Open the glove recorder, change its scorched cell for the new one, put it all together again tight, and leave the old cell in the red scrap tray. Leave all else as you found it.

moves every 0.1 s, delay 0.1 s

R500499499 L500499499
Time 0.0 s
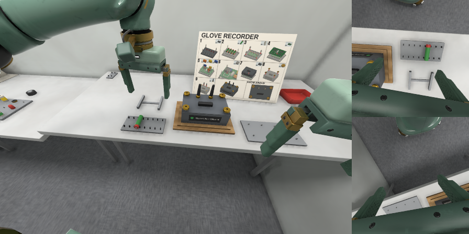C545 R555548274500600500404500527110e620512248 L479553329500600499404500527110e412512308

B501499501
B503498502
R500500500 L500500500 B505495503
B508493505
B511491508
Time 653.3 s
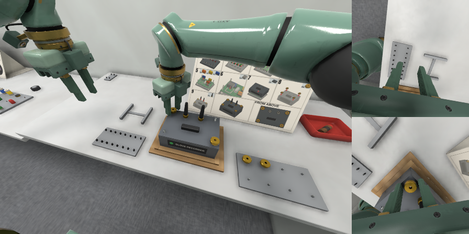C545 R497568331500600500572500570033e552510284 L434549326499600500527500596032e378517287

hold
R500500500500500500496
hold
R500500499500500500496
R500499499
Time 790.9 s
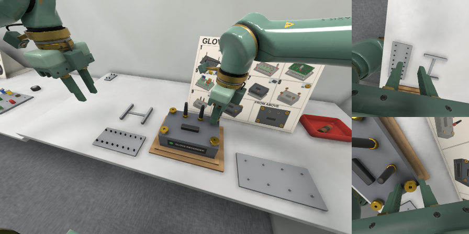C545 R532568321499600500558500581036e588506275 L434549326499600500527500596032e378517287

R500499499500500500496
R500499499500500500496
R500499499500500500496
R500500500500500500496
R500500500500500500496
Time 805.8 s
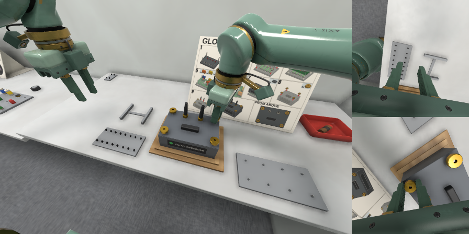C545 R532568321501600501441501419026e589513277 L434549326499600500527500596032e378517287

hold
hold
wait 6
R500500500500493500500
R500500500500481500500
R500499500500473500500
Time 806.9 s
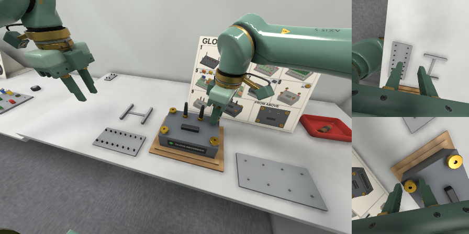C545 R532568321501600501448501414036e589512277 L434549326499600500527500596032e378517287

R500499499500470500500
R500499499500470500500
R500500499500470500500
R499500500501470500500
R499499500501470500500
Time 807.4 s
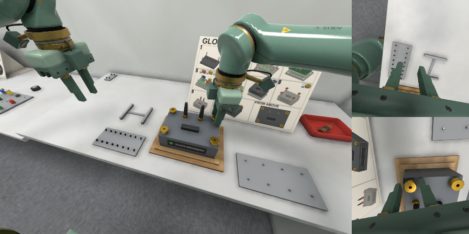C545 R532568321500600501503501400036e589511276 L434549326499600500527500596032e378517287

R500499499500470500500
R500499499500470500500
R500499500500470500500
R500499500500470500500
R500500500500470500500
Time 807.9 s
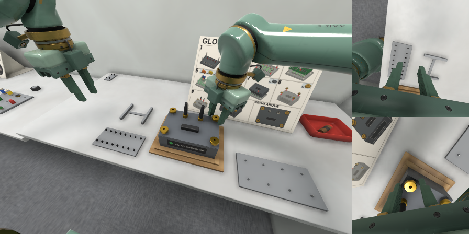C545 R532568321500600501553501415036e589510276 L434549326499600500527500596032e378517287

R500500500500470500500
R500499499500470500500
R500499499501470500500
R500499499501470500500
R500499500500470500500
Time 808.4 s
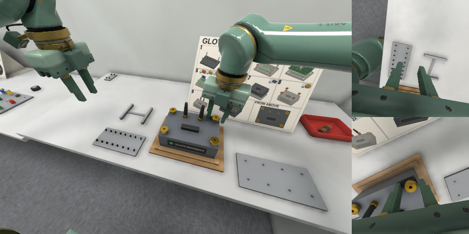C545 R532568321499600501591501458036e589509276 L434549326499600500527500596032e378517287

R500499500500470500500
R500500499500470500500
R500500499500471500500
R500499499500471500500
R500499499500470500500
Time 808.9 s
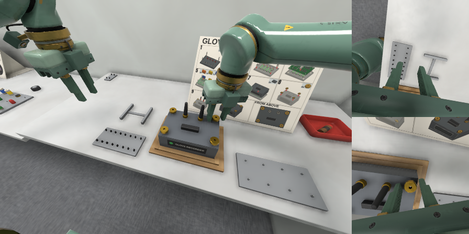C545 R532568321499600500599501515036e589508275 L434549326499600500527500596032e378517287

R500499499500470500500
R500500499501470500500
R500500499501470500500
R500499499500470500500
R500499500500477500500
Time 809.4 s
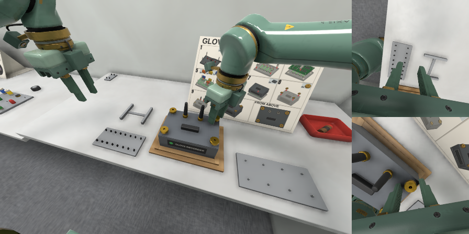C545 R532568321499600500574501567036e589507275 L434549326499600500527500596032e378517287

R500499500500489500500
hold
hold
hold
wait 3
R500500499500500500496
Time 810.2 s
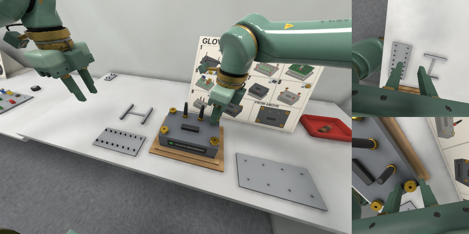C545 R532568321499600500559501581036e588507275 L434549326499600500527500596032e378517287

hold
R500499499500500500496
hold
R500499500500500500496
hold
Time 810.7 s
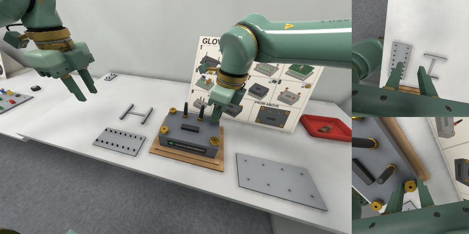C545 R532568321499600500559501581028e588507275 L434549326499600500527500596032e378517287

R500500499500500500496
hold
R500500499500500500496
hold
hold
hold
hold
R500499500
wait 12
R500499499500509500500
R500499499500525500500
R500499499500536500500
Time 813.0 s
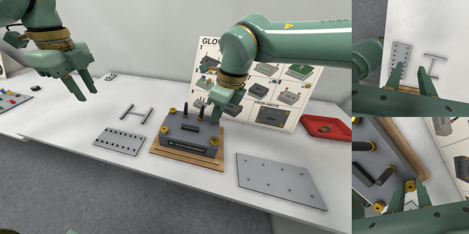C545 R532568321499600500567501574023e588507275 L434549326499600500527500596032e378517287

R500499499500539500500
R500499499500538500500
R500499499500538500500
R500499499500539500500
R500499499500539500500
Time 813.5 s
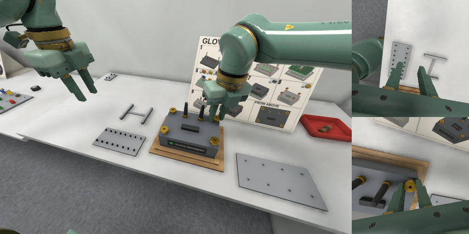C545 R532568321499600501600501510023e589508275 L434549326499600500527500596032e378517287

R500499499500539500500
R500499499500539500500
R500499499500539500500
R500499499500539500500
R500499499500538500500
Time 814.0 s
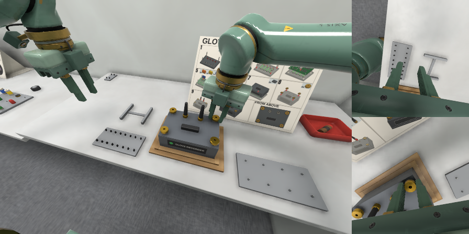C545 R532568321500600501579501439023e589509276 L434549326499600500527500596032e378517287

R500499499500538500500
R500499499500539500500
R500499499500539500500
R500499499500539501500
R500499499500539501500
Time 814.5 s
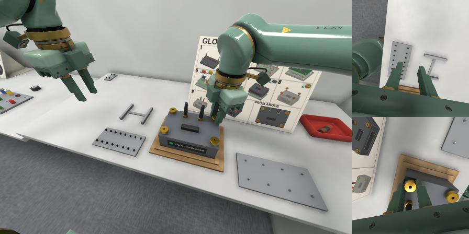C545 R532568321500600501509501400023e589511276 L434549326499600500527500596032e378517287

R500499499500539500500
R500499499500539500500
R500499499500538500500
R499499500500529500500
R499499500500514500500
